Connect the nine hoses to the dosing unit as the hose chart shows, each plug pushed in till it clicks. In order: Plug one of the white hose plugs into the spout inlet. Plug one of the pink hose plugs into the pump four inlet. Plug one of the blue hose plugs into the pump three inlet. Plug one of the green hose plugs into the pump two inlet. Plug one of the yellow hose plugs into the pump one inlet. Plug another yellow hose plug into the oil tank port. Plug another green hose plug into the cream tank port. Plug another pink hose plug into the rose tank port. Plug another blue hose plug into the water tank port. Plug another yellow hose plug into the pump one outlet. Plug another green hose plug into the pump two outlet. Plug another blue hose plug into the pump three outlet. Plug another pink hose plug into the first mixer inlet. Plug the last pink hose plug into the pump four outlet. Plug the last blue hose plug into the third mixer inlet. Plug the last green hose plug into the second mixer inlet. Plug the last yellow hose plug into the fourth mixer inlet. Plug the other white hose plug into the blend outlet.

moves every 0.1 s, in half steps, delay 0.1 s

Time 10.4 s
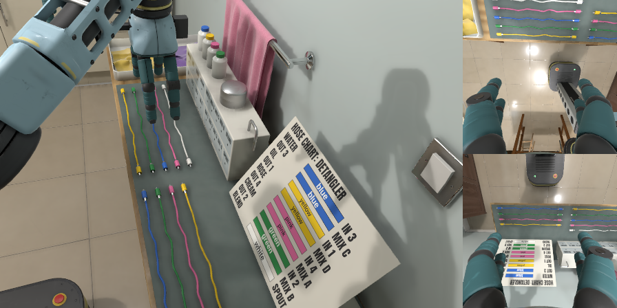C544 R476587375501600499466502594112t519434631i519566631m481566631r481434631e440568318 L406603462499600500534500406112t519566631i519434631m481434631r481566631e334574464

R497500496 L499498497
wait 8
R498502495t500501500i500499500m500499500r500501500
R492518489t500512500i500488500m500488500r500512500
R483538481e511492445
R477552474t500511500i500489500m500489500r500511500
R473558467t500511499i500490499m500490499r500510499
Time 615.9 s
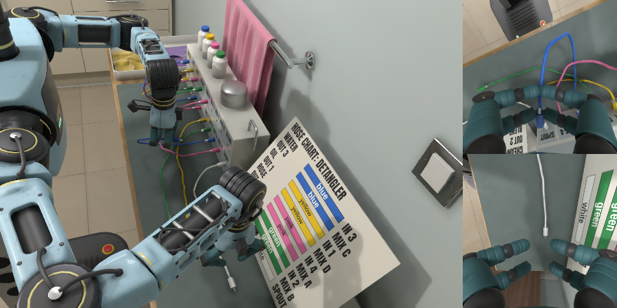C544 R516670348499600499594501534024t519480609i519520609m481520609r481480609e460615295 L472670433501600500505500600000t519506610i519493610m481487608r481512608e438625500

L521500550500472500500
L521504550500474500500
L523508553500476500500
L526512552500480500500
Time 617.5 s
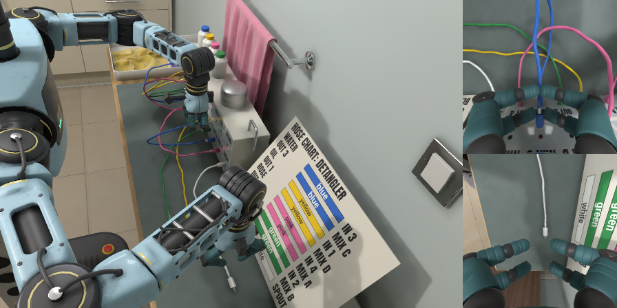C544 R516670348499600499594501534024t519480609i519520609m481520609r481480609e460615295 L491674456500600500473500596000t519506610i519493610m481487608r481512608e434624506

L497498501
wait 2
L499498502
L503496504
L506494505
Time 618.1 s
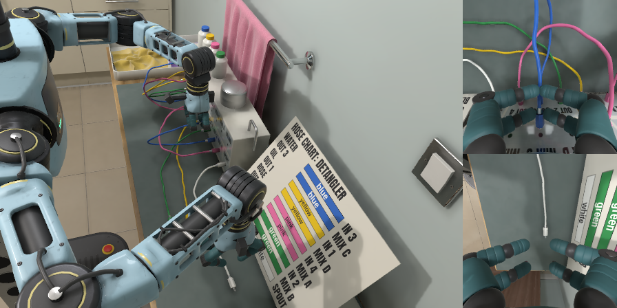C544 R516670348499600499594501534024t519480609i519520609m481520609r481480609e460615295 L491674456501600500473500596000t519506610i519493610m481487608r481512608e434624506

L508494506
L508496506
L506498505
L505498504
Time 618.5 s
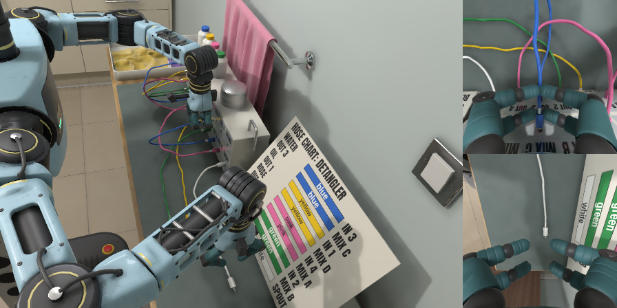C544 R516670348499600499594501534024t519480609i519520609m481520609r481480609e460616295 L493673457501600500473500596000t519506610i519493610m481487608r481512608e435624505

L505498504
hold
L503500504
hold
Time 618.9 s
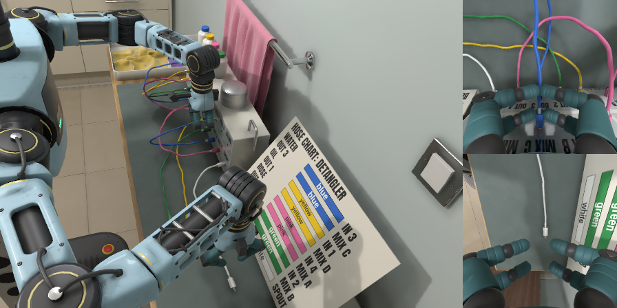C544 R516670348499600499594501534024t519480609i519520609m481520609r481480609e460615295 L494673457501600500473500596000t519506610i519493610m481487608r481512608e435624505

L502500501
L502498501
hold
L501498503
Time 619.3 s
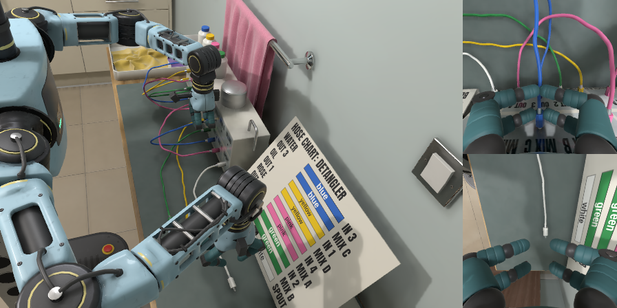C544 R516670348499600499594501534024t519480609i519520609m481520609r481480609e460615295 L495673457501600500473500596000t519506610i519493610m481488608r481512608e435624505

hold
L503500504
L503500504
L503500504
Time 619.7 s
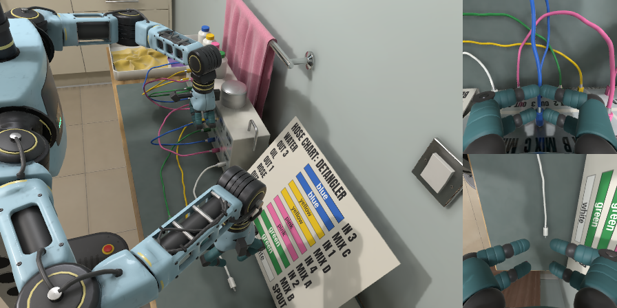C544 R516670348499600499594501534024t519480609i519520609m481520609r481480609e460616295 L495673457501600500473500596000t519506610i519493610m481488608r481511608e435624505

L503500504
L503500504
L499500502
L497500501
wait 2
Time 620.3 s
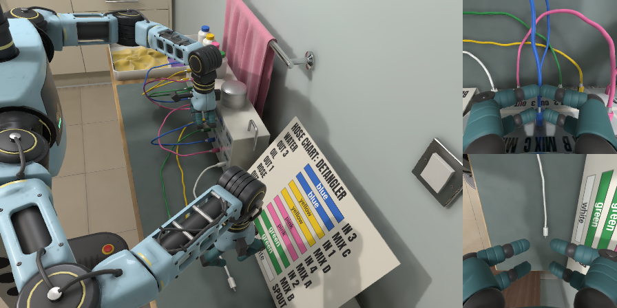C544 R516670348499600499594501534024t519480609i519520609m481520609r481480609e460616295 L495673457501600500473500596000t519506610i519493610m481488608r481511608e435624504

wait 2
Lt500493495i500510493m500507495r500492495
Lt500491493i500513489m500511492r500489492
L499500502t500491492i500514488m500512491r500488491
L501500503i500514489r500489492
L504500502t500493495i500511492m500509495r500492495
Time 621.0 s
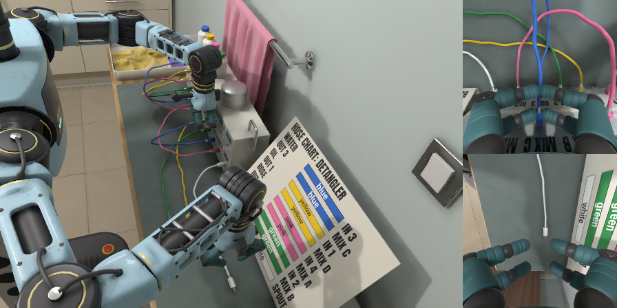C544 R516670348499600499594501534024t519480609i519520609m481520609r481480609e460616295 L495673457501600500473500596000t519506610i519493609m481488608r481510608e435624504

Lt500494496i500509494m500506497r500495497
L505500503
L506500505t500495497i500506496m500503499r500497499
L508500506t500496497i500505496m500502499r500498499
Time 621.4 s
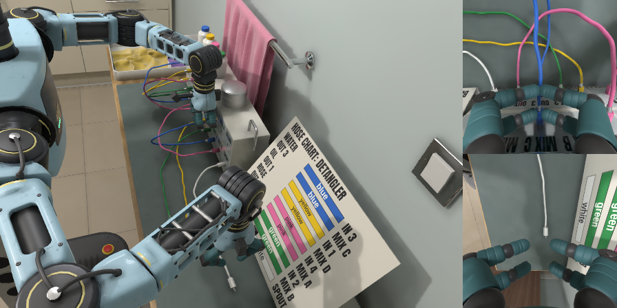C544 R516670348499600499594501534024t519480609i519520609m481520609r481480609e460616295 L496673457501600500473500596000t519506610i519493610m481489607r481510608e436624504

hold
L508500506i500506496
L508500506
L509500504
